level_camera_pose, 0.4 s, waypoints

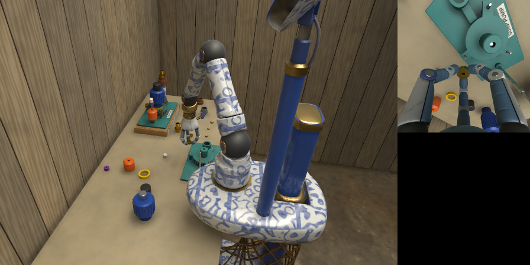R -22 907 1213, 0 100 1, 22 0 -97, 19, tips 0 -19 146, 15 9 146, -15 8 146. Base. Camera 1042, 2 57 82, 100 -3 0
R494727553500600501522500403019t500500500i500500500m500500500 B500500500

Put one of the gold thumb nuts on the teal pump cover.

R496736554500600501533500406005t500513494i482491490m517490490
